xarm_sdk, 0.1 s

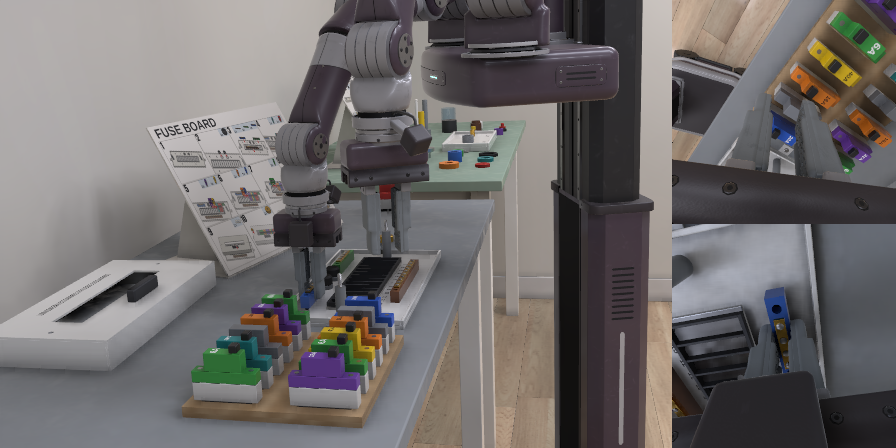R 376 225 29, 0 0 -100, 95 -30 0, 13. L 283 510 169, 0 0 -100, 99 14 0, 23. Base. Camera 378 1518 427, -3 -97 -22, -100 5 -6
right.set_servo_cartesian([376.0, 225.4, 28.9, 179.9, 0.1, 72.5])
right.set_gripper_position(117)
left.set_servo_cartesian([282.6, 510.1, 168.6, 179.8, 0.2, 98.0])
left.set_gripper_position(209)
base.move(0.0, 0.0, 0.0)

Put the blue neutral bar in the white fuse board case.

right.set_servo_cartesian([376.3, 225.7, 25.6, 180.0, 0.0, 72.4])
right.set_gripper_position(2)
base.move(0.1, -0.1, 0.0)
